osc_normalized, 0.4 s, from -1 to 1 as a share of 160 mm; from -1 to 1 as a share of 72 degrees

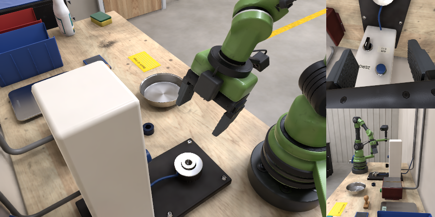R 208 54 241, 31 8 -95, -82 53 -22, 76. Camera 198 408 580, 17 -71 -69, -98 -20 -4

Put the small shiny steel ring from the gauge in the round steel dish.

[0.129, -0.084, -0.485, -0.074, 0.057, 0.168, -0.23]
